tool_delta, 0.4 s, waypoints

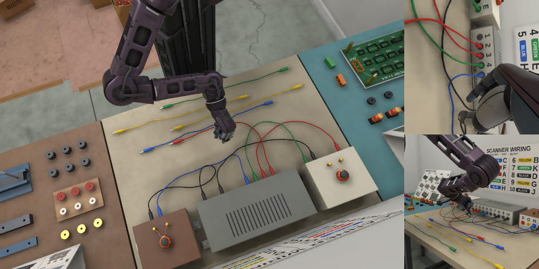R 18 893 326, -31 83 -46, 81 -2 -59, 7, tips 13 25 104, 13 54 105, 5 37 62, -8 34 55, -17 32 50. Base. Camera 965, -5 93 36, 100 5 0

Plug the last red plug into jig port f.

R480417531533500547501t500500500i500499500m500500500l500500499 B500500500
